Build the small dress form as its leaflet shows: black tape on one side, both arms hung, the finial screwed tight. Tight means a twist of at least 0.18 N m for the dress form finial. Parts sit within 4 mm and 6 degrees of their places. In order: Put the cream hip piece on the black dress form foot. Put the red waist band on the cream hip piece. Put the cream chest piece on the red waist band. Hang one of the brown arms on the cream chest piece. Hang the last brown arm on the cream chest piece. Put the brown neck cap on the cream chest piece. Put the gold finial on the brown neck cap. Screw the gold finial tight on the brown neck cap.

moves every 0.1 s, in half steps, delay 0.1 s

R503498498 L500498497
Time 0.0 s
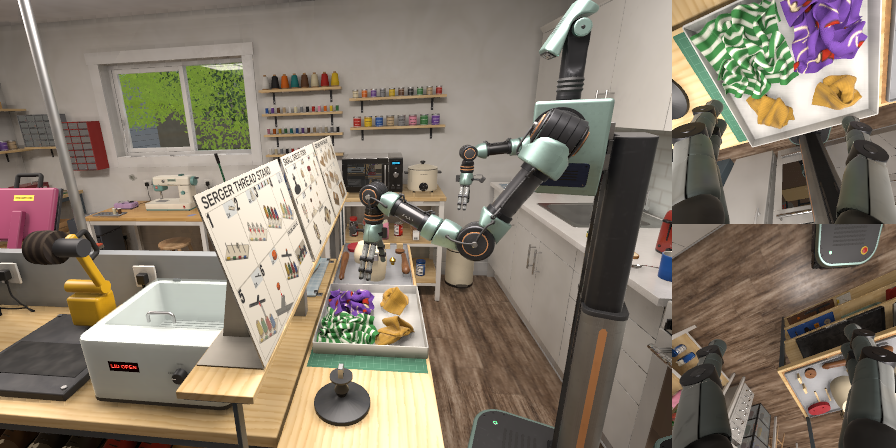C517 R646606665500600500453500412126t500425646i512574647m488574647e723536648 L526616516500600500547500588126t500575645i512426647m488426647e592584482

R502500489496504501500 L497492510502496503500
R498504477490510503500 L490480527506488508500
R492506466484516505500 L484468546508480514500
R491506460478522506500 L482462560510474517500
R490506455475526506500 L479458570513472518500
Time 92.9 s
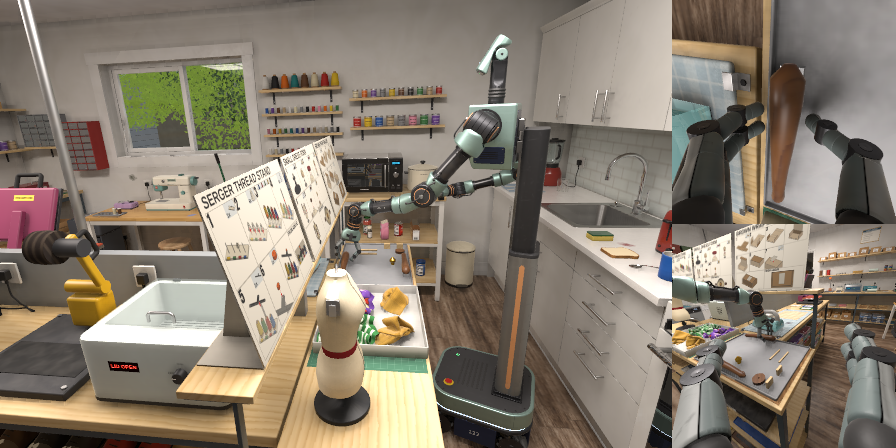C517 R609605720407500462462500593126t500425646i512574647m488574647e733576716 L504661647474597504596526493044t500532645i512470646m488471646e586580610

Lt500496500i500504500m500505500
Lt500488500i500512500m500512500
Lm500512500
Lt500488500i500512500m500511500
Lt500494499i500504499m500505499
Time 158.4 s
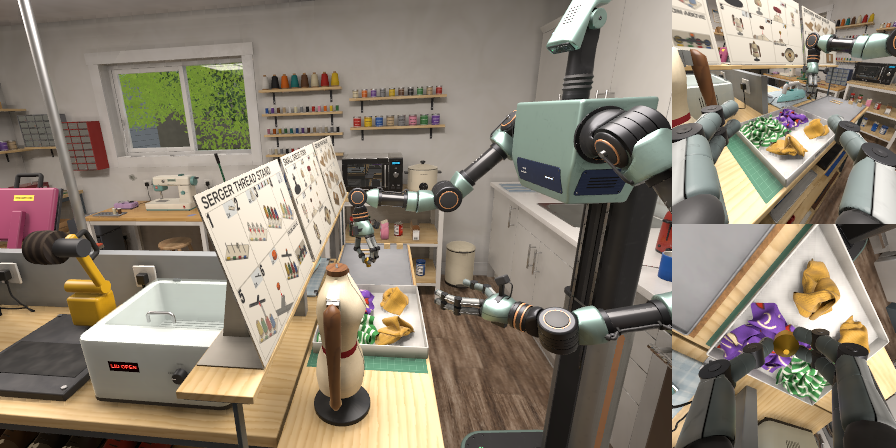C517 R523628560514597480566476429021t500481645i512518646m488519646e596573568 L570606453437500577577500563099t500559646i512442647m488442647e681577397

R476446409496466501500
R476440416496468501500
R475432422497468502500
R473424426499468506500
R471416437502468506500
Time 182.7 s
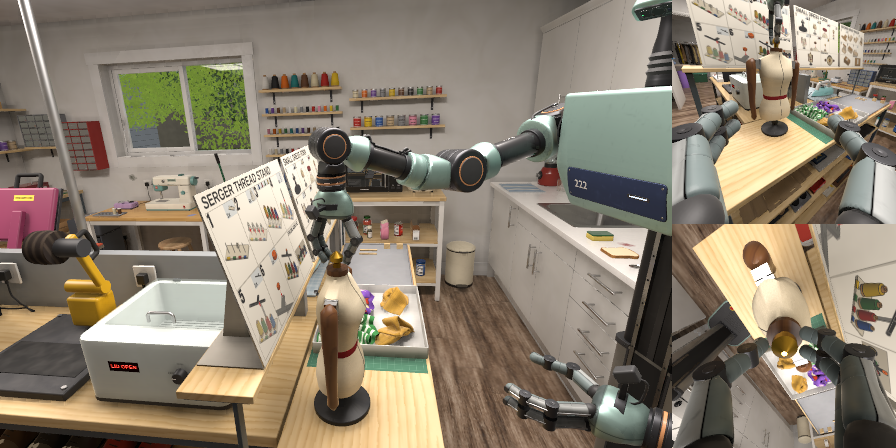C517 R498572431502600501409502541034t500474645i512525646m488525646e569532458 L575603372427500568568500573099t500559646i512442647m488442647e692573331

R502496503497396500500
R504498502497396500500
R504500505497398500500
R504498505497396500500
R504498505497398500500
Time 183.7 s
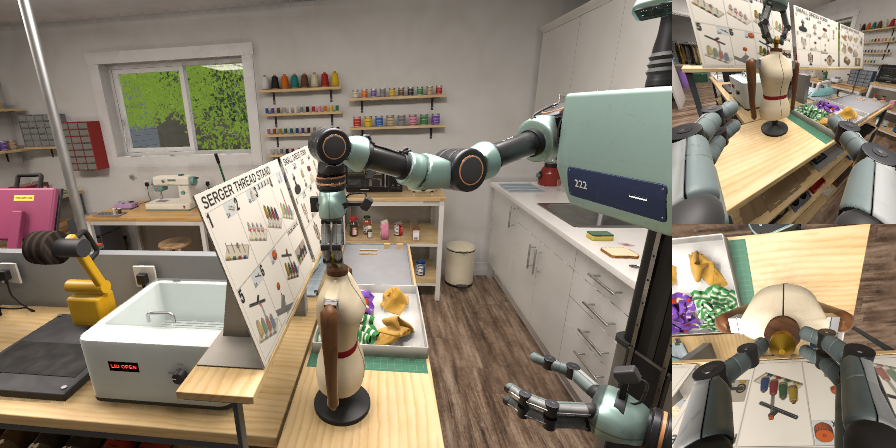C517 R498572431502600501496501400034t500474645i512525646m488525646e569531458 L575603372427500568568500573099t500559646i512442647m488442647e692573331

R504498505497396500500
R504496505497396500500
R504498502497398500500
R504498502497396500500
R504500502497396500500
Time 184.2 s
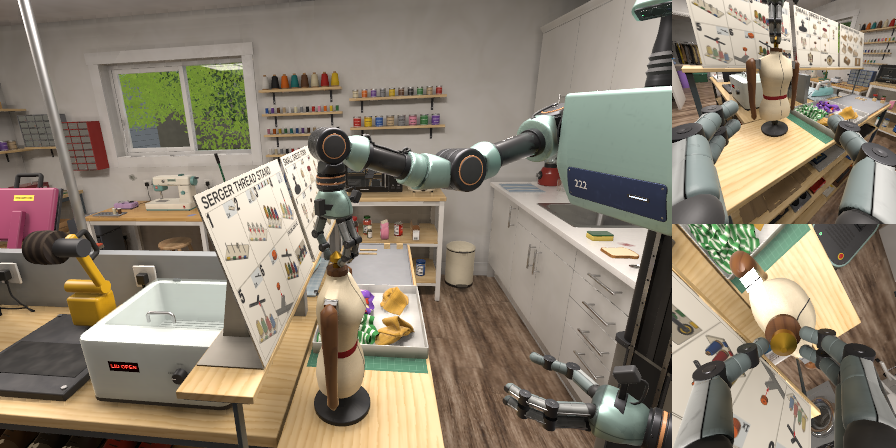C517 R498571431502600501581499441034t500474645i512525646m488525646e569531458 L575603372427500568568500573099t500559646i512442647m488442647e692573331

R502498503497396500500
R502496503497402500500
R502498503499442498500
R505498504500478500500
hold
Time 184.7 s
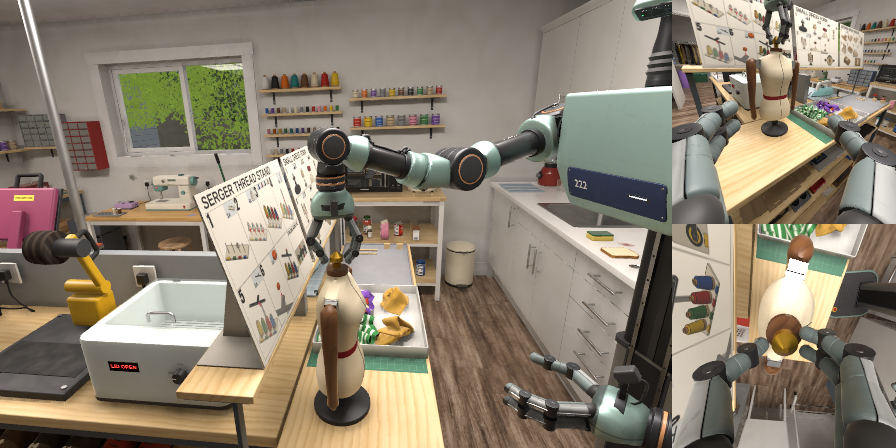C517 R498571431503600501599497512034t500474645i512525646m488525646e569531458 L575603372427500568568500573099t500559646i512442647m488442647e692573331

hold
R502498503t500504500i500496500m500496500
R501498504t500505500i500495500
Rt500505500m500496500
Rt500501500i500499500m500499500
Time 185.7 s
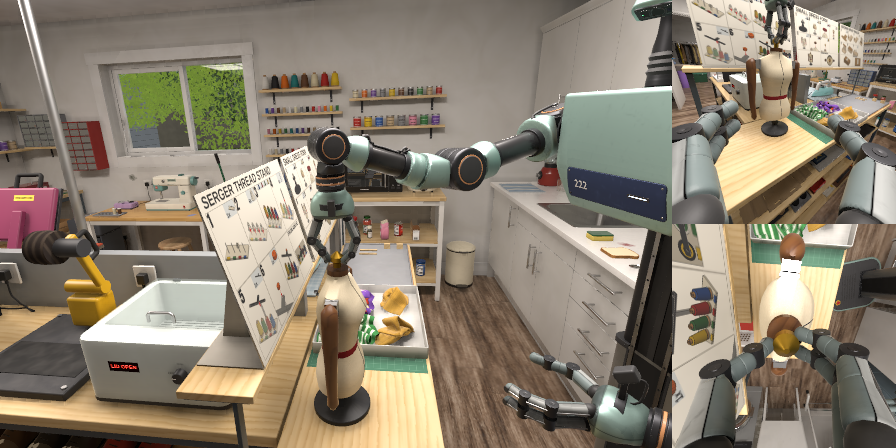C517 R498572431503600501599497489020t500482644i512519646m488518646e569531458 L575603372427500568568500573099t500559646i512442647m488442647e692573331

R504496502503602500500t500508498i500492498m500494499
R504498502503604500500i500493498
R504498502503604500500t500509497
R504498502503602500500t500507498i500495499m500496499
R504498502504604502500t500506498m500497499
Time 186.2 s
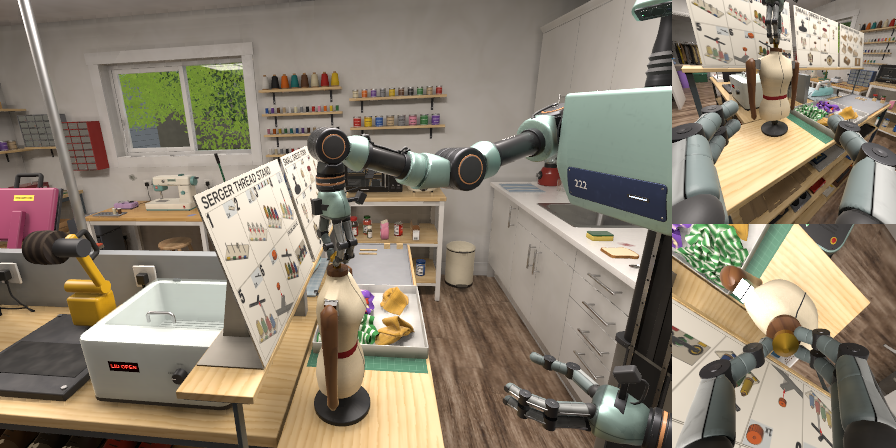C517 R498572431503600501548499412021t500481645i512519646m488518646e569531458 L575603372427500568568500573099t500559646i512442647m488442647e692573331

R504498502504604502500
R504498502501604502500t500505498i500496499m500498499
R502498503501602502500i500497499
R504500505503602500500
R502500503503604500500m500498500
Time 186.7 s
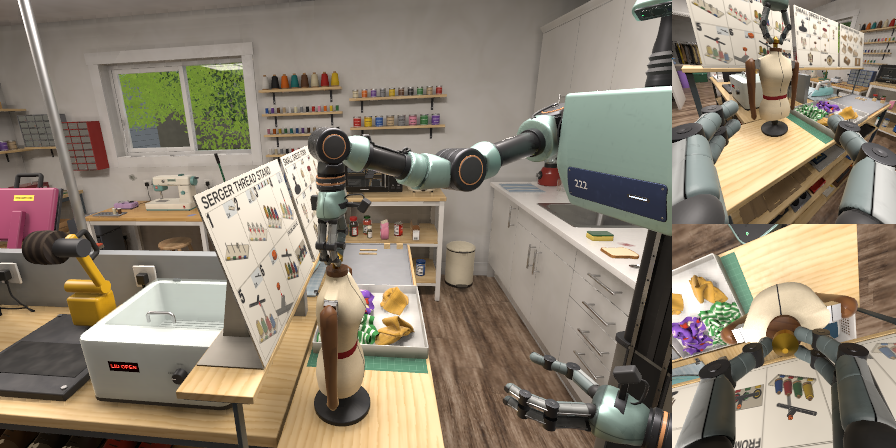C517 R498572431502600501454502411022t500480645i512519646m488518646e569531458 L575603372427500568568500573099t500559646i512442647m488442647e692573331

R502498503503604500500t500506498i500496499
R504498502501602502500m500497500
R504500502501604502500m500497499
R502500503503602500500t500507498i500495499m500496499
R502498503503604500500t500506498i500496499m500497499
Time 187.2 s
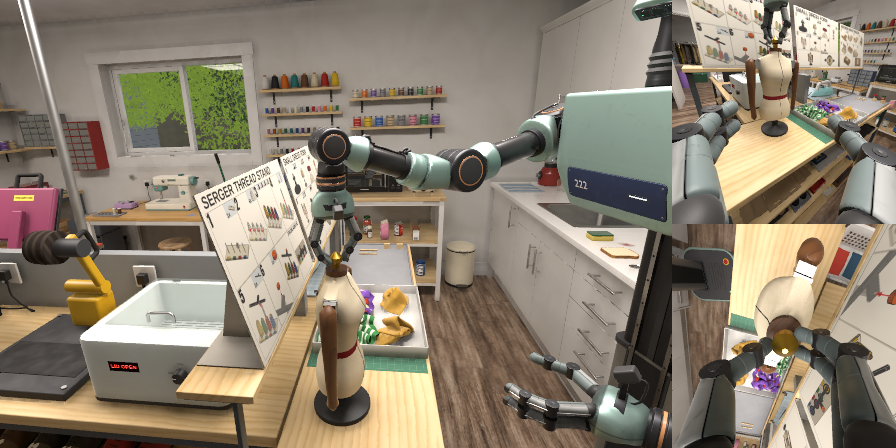C517 R498572431502600500401502489022t500480645i512519646m488518646e569532458 L575603372427500568568500573099t500559646i512442647m488442647e692573332

R502498503503602500500t500507498
R502500503503602500500t500506498m500498499
R502500503503602500500i500497499
R504500505503602500500
R504498505503600500500t500507498i500496499m500497499
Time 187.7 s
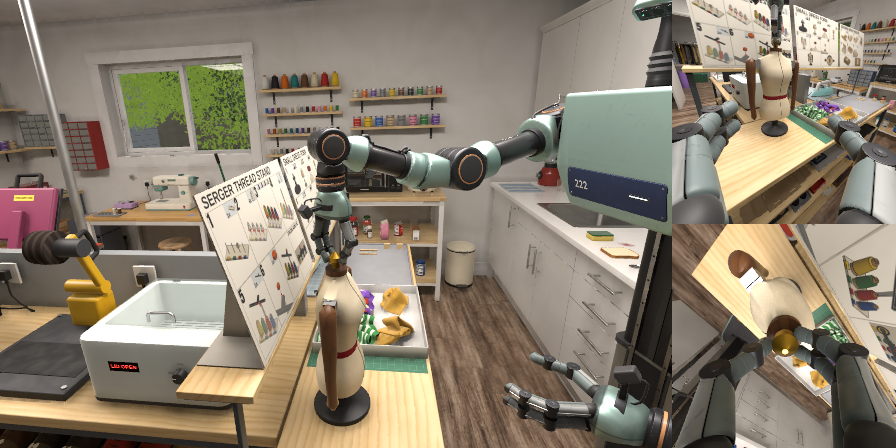C517 R498572431503600501435501576022t500480645i512519646m488518646e569531458 L575603372427500568568500573099t500559646i512442647m488442647e692573332

R502498503504602502500i500495499m500496499
R502500503504604502500t500508498
R504500502501604502500t500508497i500494498m500495498
R504498505501604502500t500505498i500495499m500497499
R504498505503604500500t500505498m500496499
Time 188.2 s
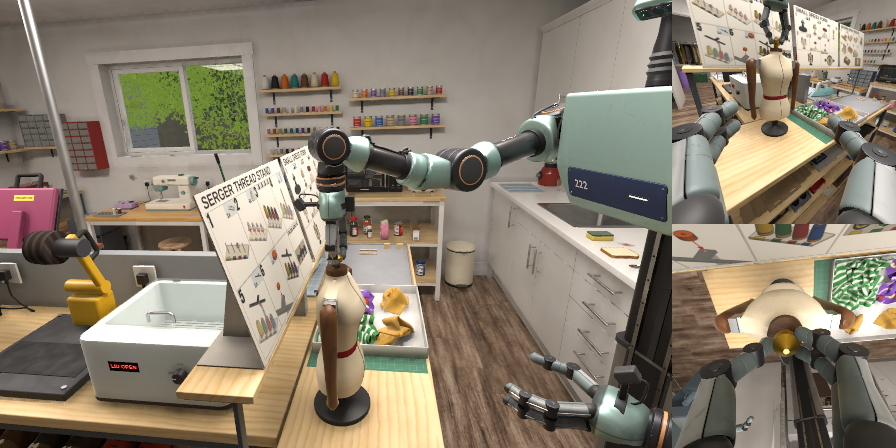C517 R498572431502600501525499597021t500481645i512519646m488519646e569531458 L575603372427500568568500573099t500559646i512442647m488442647e692573332

R502498503503604500500t500506498
R502498503501596502500t500508497i500493498m500495498
R502498503501560502500t500506498i500495498m500497499
hold
R504498502500504500500
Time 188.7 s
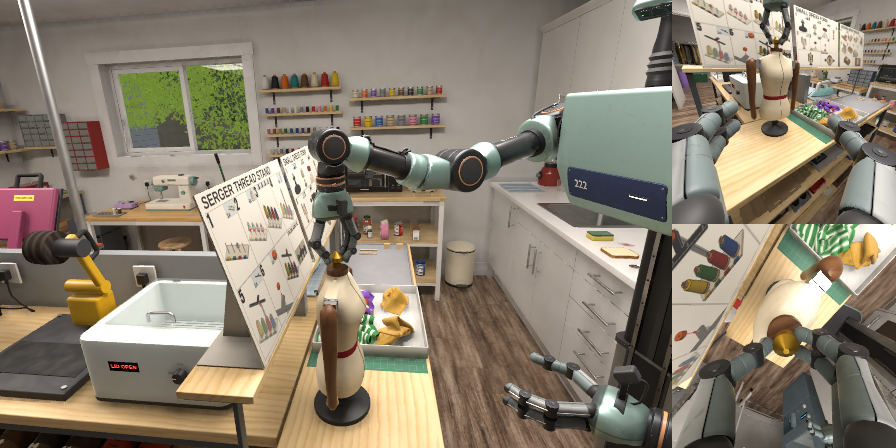C517 R498572431502600501585498553021t500481645i512519646m488519646e569532458 L575603372427500568568500573099t500559646i512442647m488442647e692573332

Rm500496499
Rt500507498i500494499
R504498505t500505498i500496499
Rt500502500i500498500m500499500
Rt500499500i500501500m500501500
Rt500498500i500502500m500502500
R502498503500492500500t500497500i500504500m500504500
R502498503499456498500t500497500i500504500m500504500
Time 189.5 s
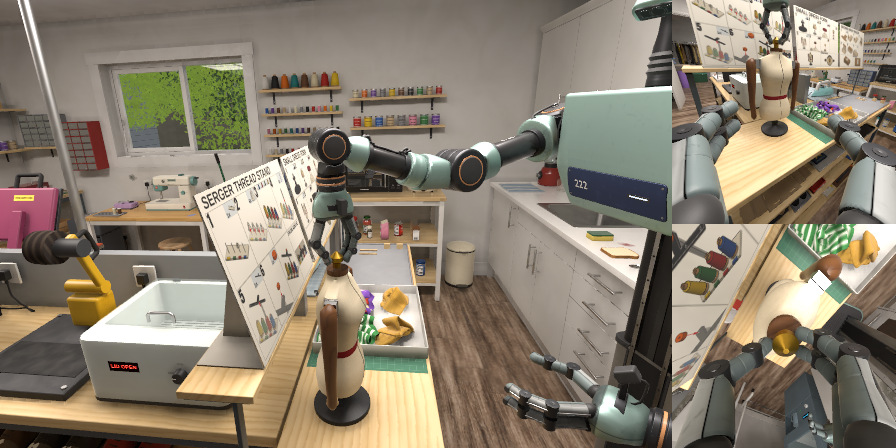C517 R498572431502600501585498553024t500479645i512521647m488520646e569532458 L575603372427500568568500573099t500559646i512442647m488442647e692573331

R502498503497418500500t500497500i500503500
R505498504497400500500t500497500m500502500
R505500504497398500500
R504498502497396500500m500501500
R502498503497396500500t500499500
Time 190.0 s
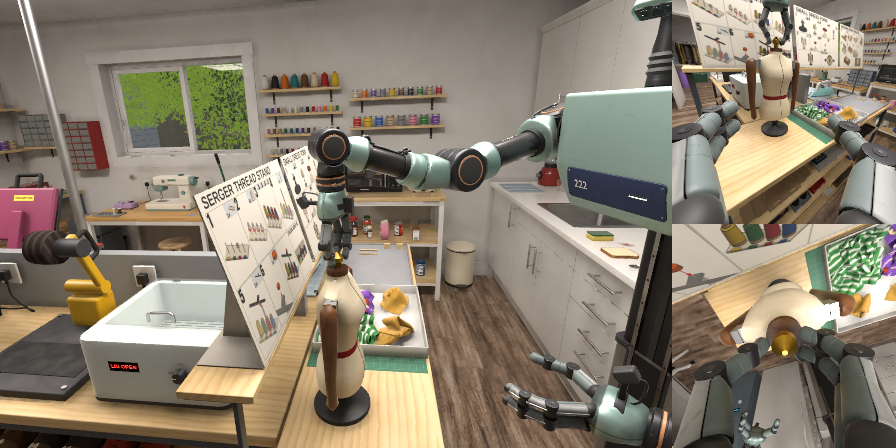C517 R498572431503600501530498595032t500475645i512524647m488524646e569531458 L575603372427500568568500573099t500559646i512442647m488442647e692573331

R502498503497398500500
R502498503497396500500
R504498502497398500500
R504498502497396500500
R505498504497398500500
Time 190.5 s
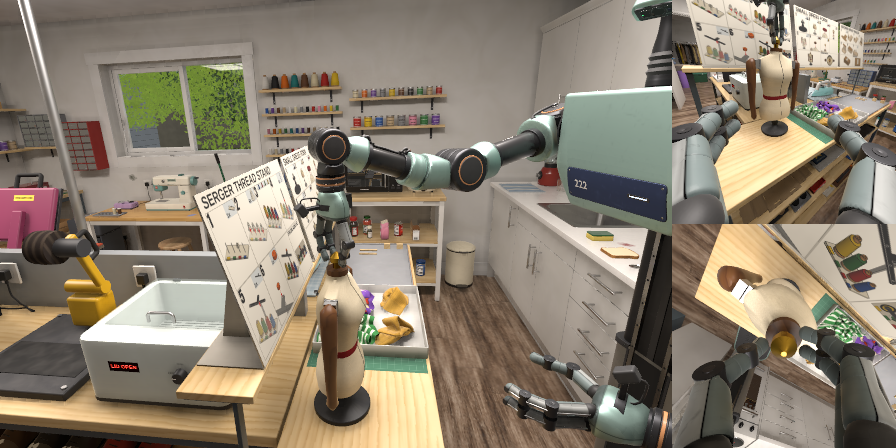C517 R498572431502600501438501578033t500474645i512524647m488524646e569531458 L575603372427500568568500573099t500559646i512442647m488442647e692573331

R504498505496398498500
R502498503496398498500
R502496503497396500500
R502498503497396500500
R504498502497396500500
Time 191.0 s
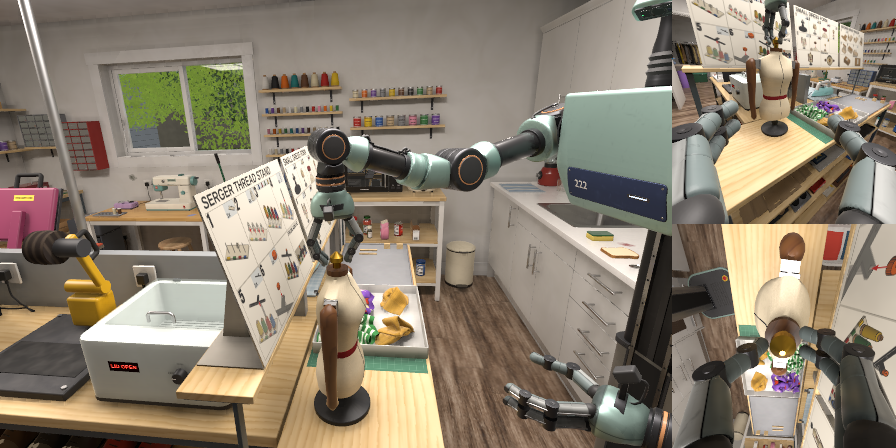C517 R498572431502600501400503493033t500474645i512524647m488524646e569531458 L575603372427500568568500573099t500559646i512442647m488442647e692573331

R504498502497396500500
R505500504497398500500
R504498505497396500500
R502498503497398500500
R502498503497398500500
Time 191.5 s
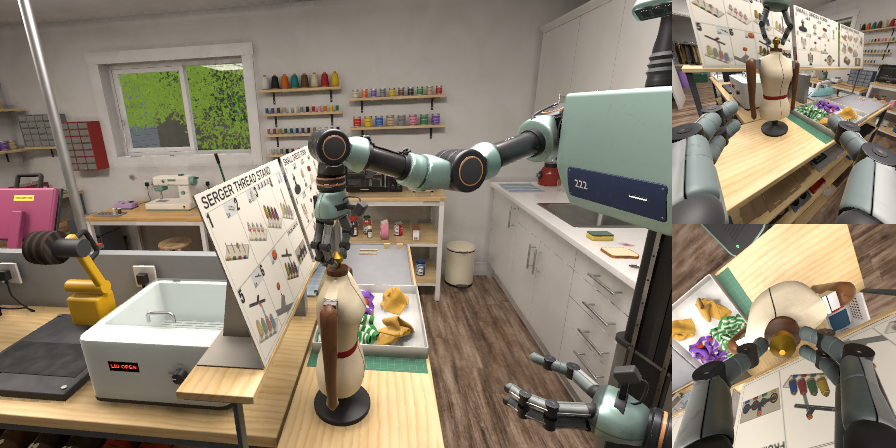C517 R498572431502600501451502413033t500474645i512524647m488524646e569532458 L575603372427500568568500573099t500559646i512442647m488442647e692573331

R502498503497396500500
R504498505497396500500
R504498502497396500500
R504498502497396500500
R504496502497396500500
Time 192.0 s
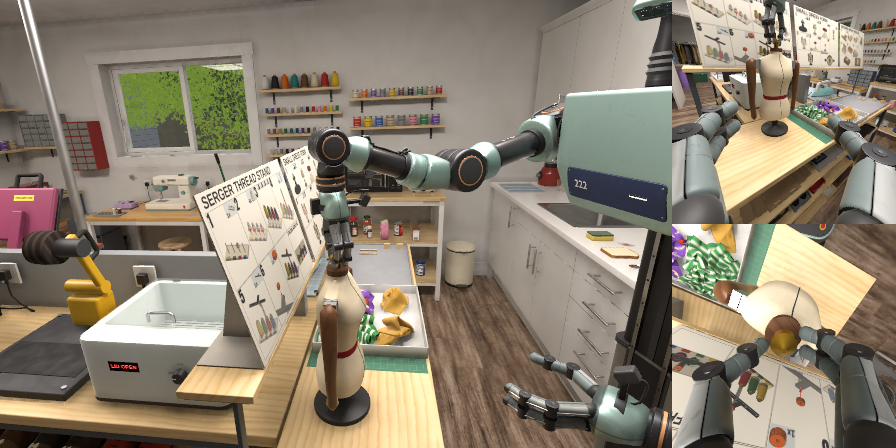C517 R498572431502600501544499410033t500474645i512524647m488524646e569532458 L575603372427500568568500573099t500559646i512442647m488442647e692573331

R504498505497400500500
R502498503497396500500
R502498503497396500500
R504498502497406500500
R505498504500440500500
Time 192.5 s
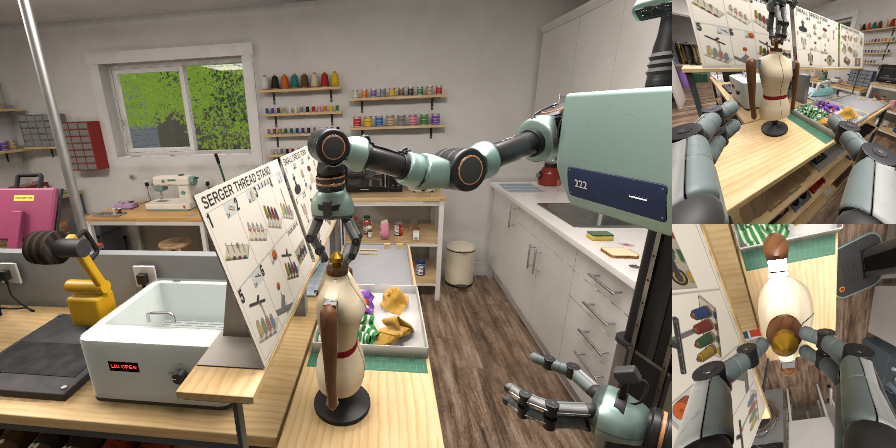C517 R497572431503600501599498486033t500474645i512524647m488524646e569531458 L575603372427500568568500573099t500559646i512442647m488442647e692573331

R504498502500478500500
hold
hold
R502498506t500504500i500496500m500496500
R503498508t500505500i500495500
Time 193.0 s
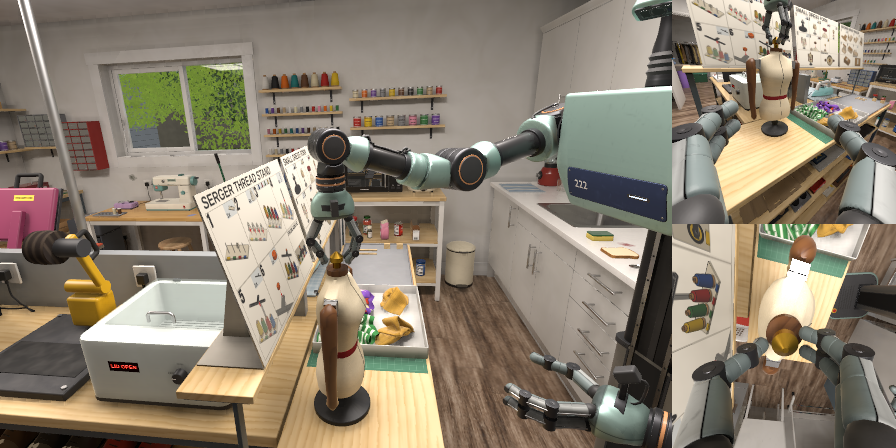C517 R498572431503600501599497513033t500474645i512524647m488524646e569531458 L575603372427500568568500573099t500559646i512442647m488442647e692573331

Ri500495500m500496500
Rt500501500i500499500m500499500
R504498502500502500500t500507498i500495499m500495499
R504498502500508500500t500514495i500490497m500490497
R504496502501544502500t500518493i500487495m500487496
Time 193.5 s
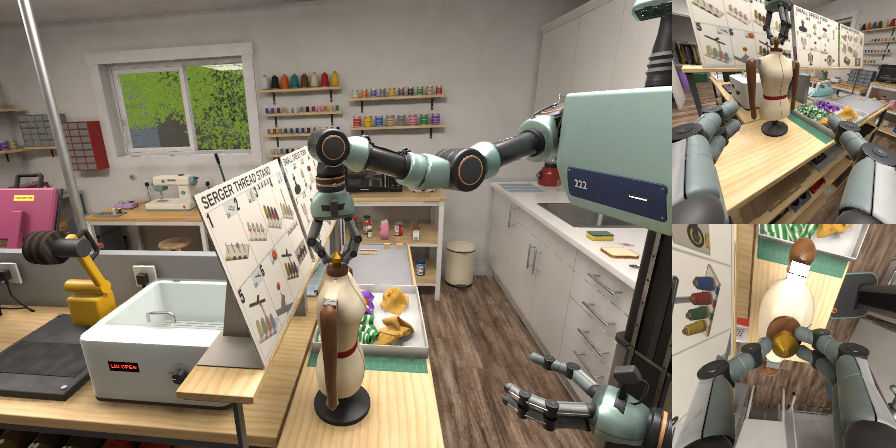C517 R498572432503600501599497512023t500480645i512519646m488520646e569531458 L575603372427500568568500573099t500559646i512442647m488442647e692573331

R504496502501582502500t500515494
R504496502501598502500t500514495i500489496
R504496505503602500500t500512496i500491497m500490497
R504496505503602500500t500511496m500491497
R504496502503602500500i500492498m500492498
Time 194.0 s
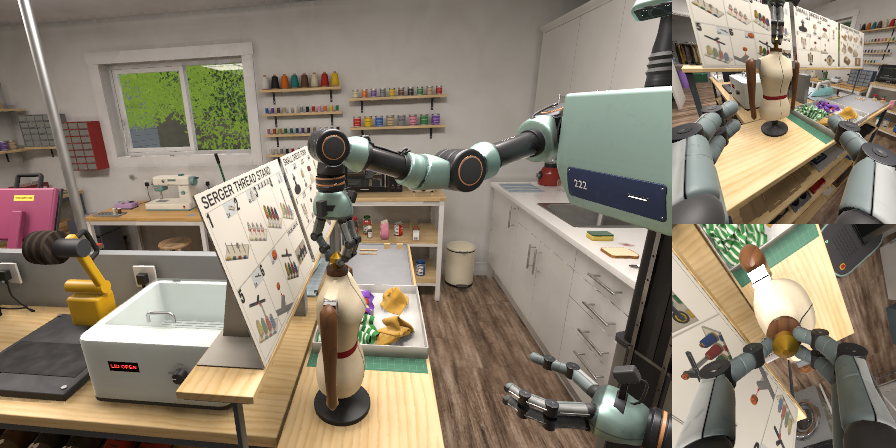C517 R498572432503600501578498437020t500481645i512518646m488519646e569532458 L575603372427500568568500573099t500559646i512442647m488442647e692573331

R504498502503604500500t500510497i500493498m500493498
R504498502502602503500t500509497
R502498503504604502500i500494498
R502498503503604500500t500508497m500494498
R502498503503606500500t500507498i500495499m500495499
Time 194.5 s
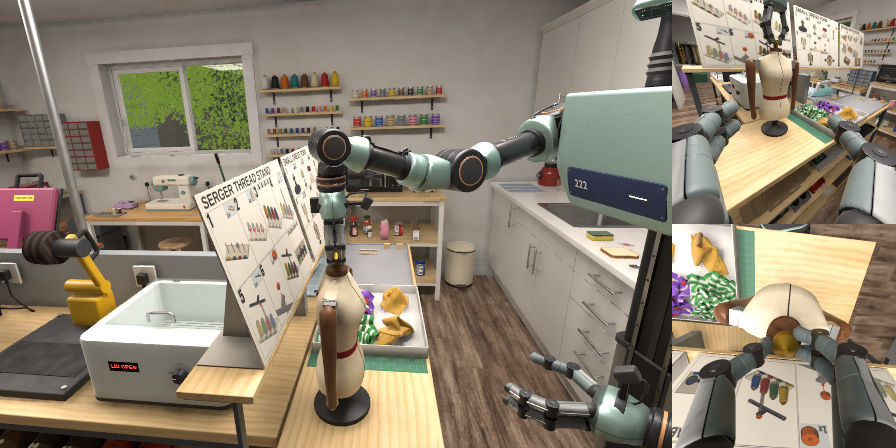C517 R498572432503600501492501400021t500480645i512518646m488519646e569532458 L575603372427500568568500573099t500559646i512442647m488442647e692573331

R502498503501604502500
R502498503501602502500i500496499
R504498505503602500500t500507498m500496499
R504498505503602500500t500506498i500497499m500497499
R502498503503604500500t500505498i500498499
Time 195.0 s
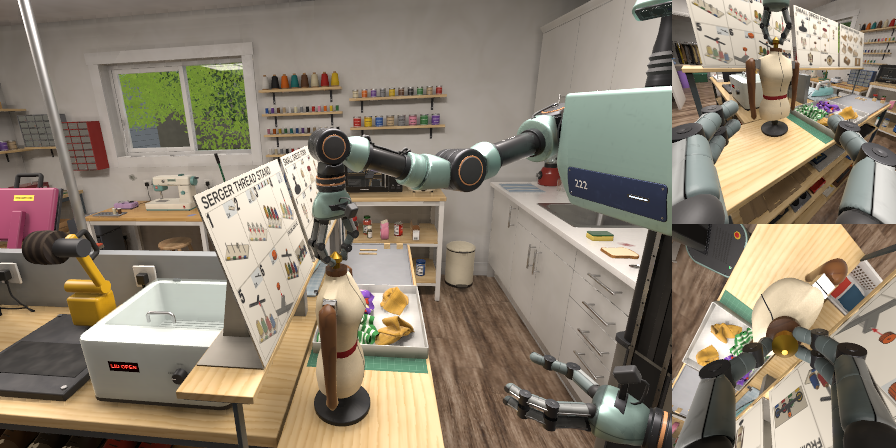C517 R498572432503600501413503451021t500480646i512518646m488519646e569532458 L575603372427500568568500573099t500559646i512442647m488442647e692573332

R504498502503604500500m500498499
R502498503503604500500t500504498
R502498503503604500500t500506498m500497499
R504498505504602502500t500508497i500496499m500495499
R505498504504604502500t500510496i500494498m500493498
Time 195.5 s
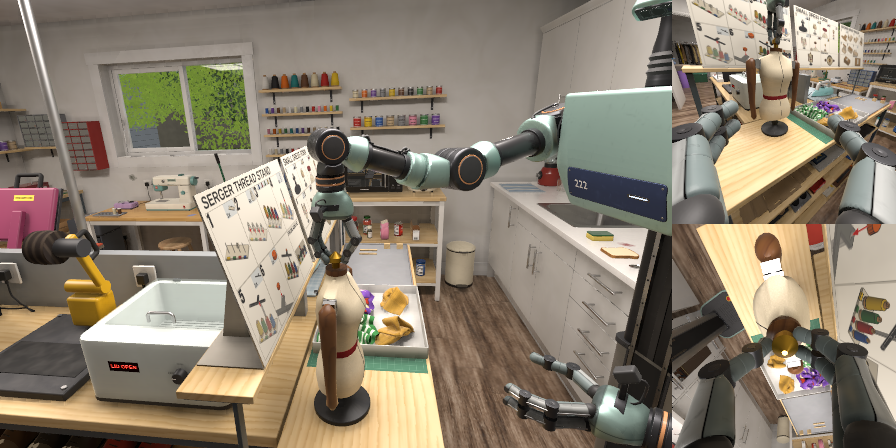C517 R497572432503600501411502545022t500480645i512518646m488519646e569531458 L575603372427500568568500573099t500559646i512442647m488442647e692573332

R504498502501602502500t500510496
R502498503501602502500t500510497
R504498505503604500500
R504498505503604500500m500493498
R502498503501602502500
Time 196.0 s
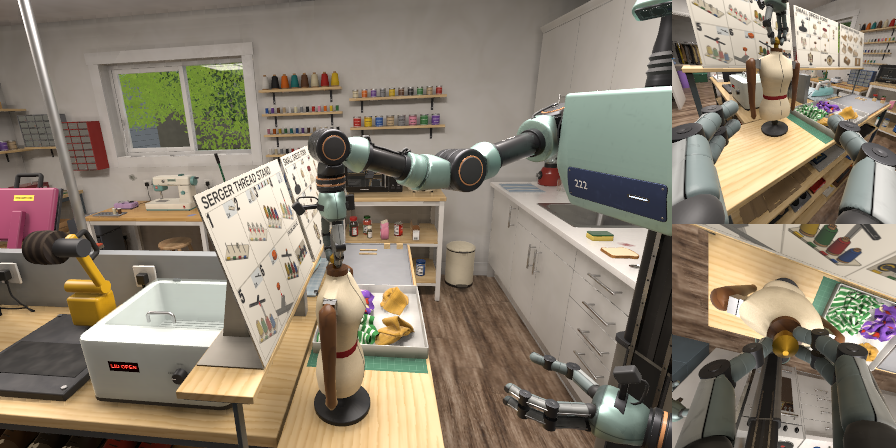C517 R498572432503600501487499599021t500481645i512518646m488519646e569532458 L575603372427500568568500573099t500559646i512442647m488442647e692573332

R502498503501604502500
R504498505503602500500
R504498505503604500500t500508497i500495499m500494498
R505498504503598500500
R505498504503560500500
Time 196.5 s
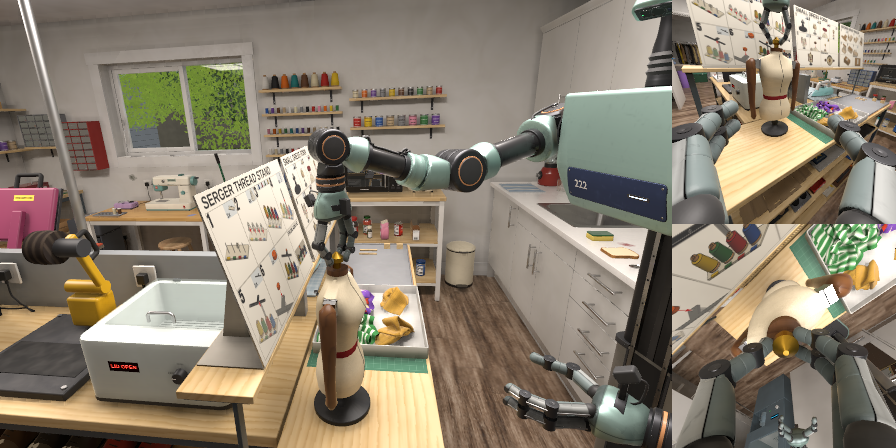C517 R497572432502600500574498567021t500481645i512518646m488519646e569532458 L575603372427500568568500573099t500559646i512442647m488442647e692573331

Rt500507498
hold
R504498502500500500500
Ri500495499m500495499
Rt500507498i500496499
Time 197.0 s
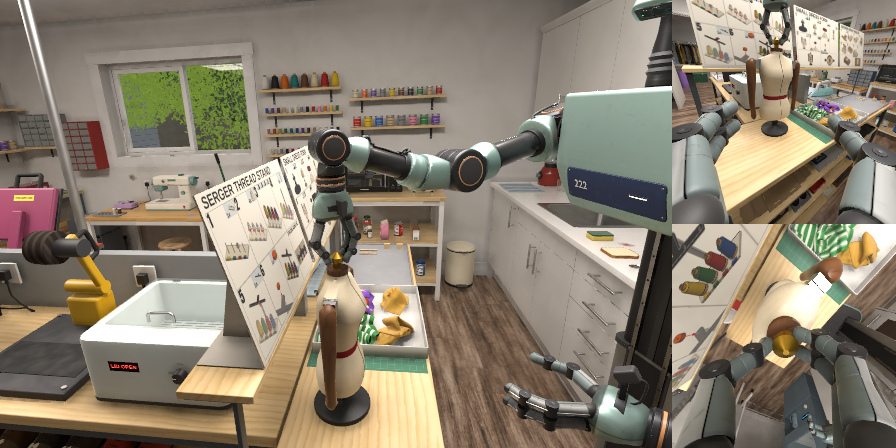C517 R498572432502600501585497553021t500480645i512518646m488519646e569532458 L575603372427500568568500573099t500559646i512442647m488442647e692573331

Rt500505498i500497499m500496499
Rt500502499i500499499m500499499
Rt500499500i500501500m500501500
Rt500498500i500502500m500502500
R504498505498492501500t500497500i500503500m500503500
R504498505497456500500t500496500i500504500m500504500
R502498503499418498500m500503500
R502498503497400500500
R504498502497396500500t500499500i500502500m500501500
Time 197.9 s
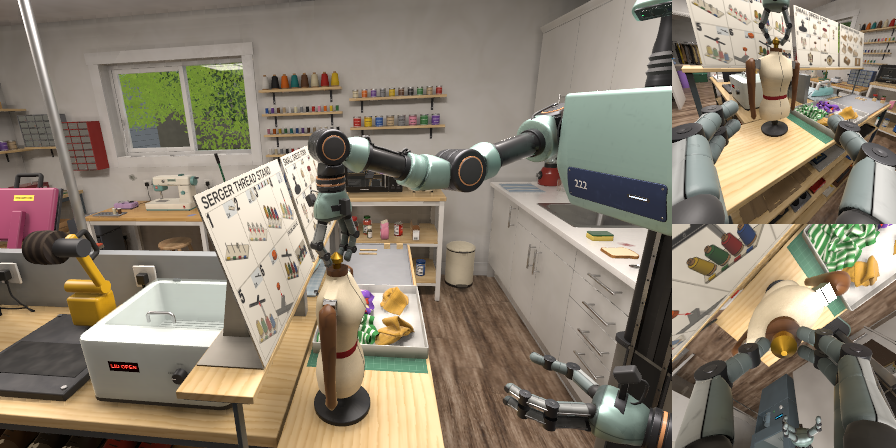C517 R498572432503600501564497577030t500475645i512522647m488523646e569531458 L575603372427500568568500573099t500559646i512442647m488442647e692573331

R504498502497398500500t500499500i500502500m500501500
R504496502497396500500
R502498503497396500500
R504500505497398500500
R504498505497398500500
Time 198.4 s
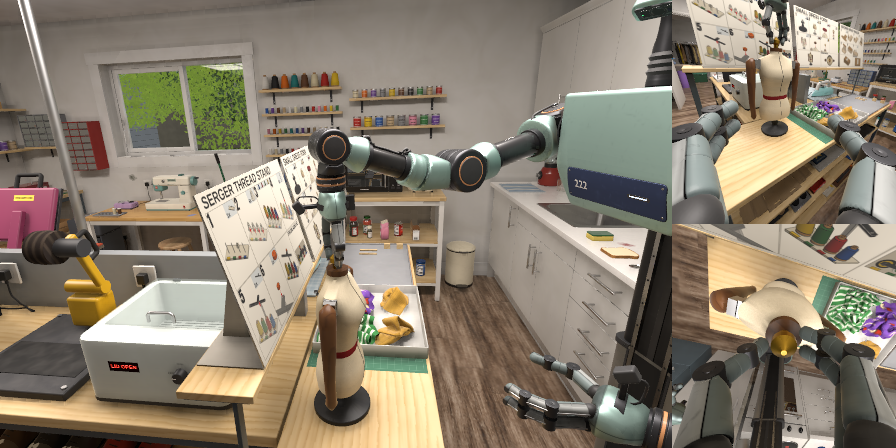C517 R498572431502600501471500596033t500474645i512525647m488524646e569532458 L575603372427500568568500573099t500559646i512442647m488442647e692573331

R502498503496394498500
R502498503496396498500
R502498503497398500500
R505498504497398500500
R504498502497396500500
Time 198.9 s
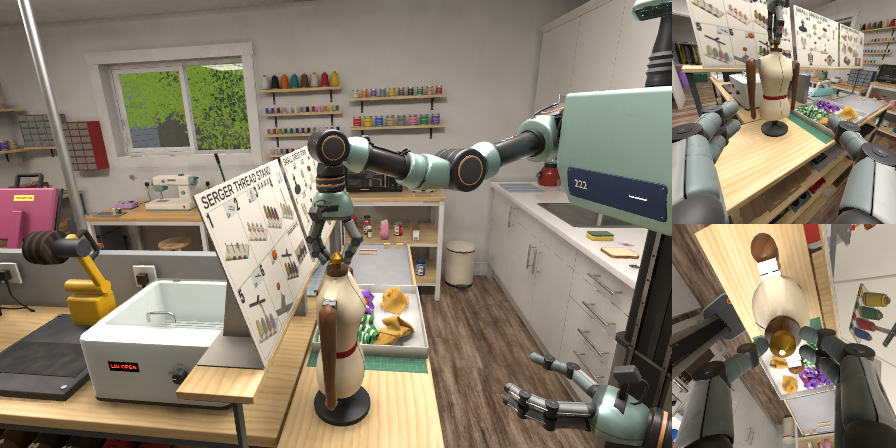C517 R497572432503600501405502530033t500474645i512525647m488524646e569531458 L575603372427500568568500573099t500559646i512442647m488442647e692573331

R504498502497396500500
R504496502497398500500
R502498503497398500500
R504498505497396500500
R504498505497394500500
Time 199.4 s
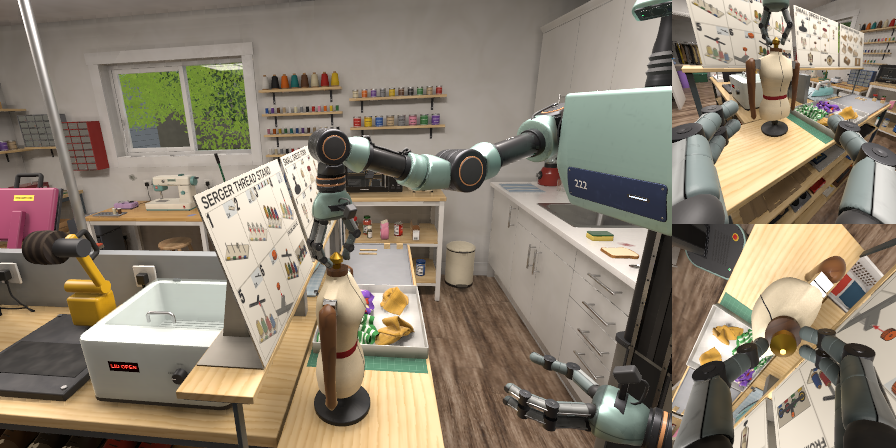C517 R498572431502600501422502438033t500474645i512525647m488524646e569532458 L575603372427500568568500573099t500559646i512442647m488442647e692573331

R502498503497398500500
R502498503497398500500
R504498502497396500500
R505498504499396498500
R504498502499398498500
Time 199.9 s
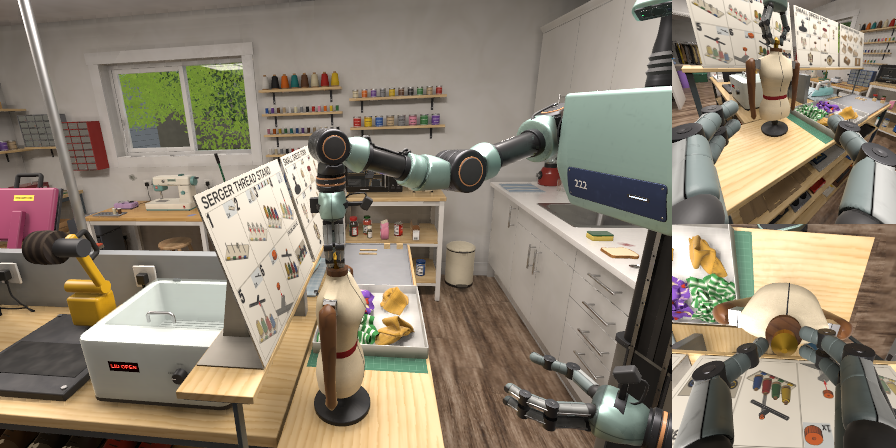C517 R498572432502600501509500400033t500474645i512525647m488524646e569532458 L575603372427500568568500573099t500559646i512442647m488442647e692573331

R502498503497394500500
R502498503497396500500
R504498505497396500500
R504498502497404500500
R504498502497438500500
